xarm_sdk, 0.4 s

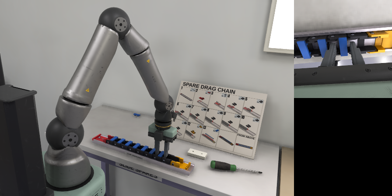R 372 -194 44, 0 0 -100, -2 -100 0, 29. Base. Camera -469 -567 603, 83 45 -32, 48 -88 2
arm.set_servo_cartesian([372.0, -193.7, 44.3, 179.9, 0.1, -1.2])
arm.set_gripper_position(227)
base.move(0.0, 0.0, 0.0)

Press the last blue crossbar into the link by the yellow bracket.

arm.set_servo_cartesian([373.1, -192.1, 49.2, 179.9, 0.0, -1.7])
arm.set_gripper_position(202)
base.move(0.0, -0.2, 0.0)
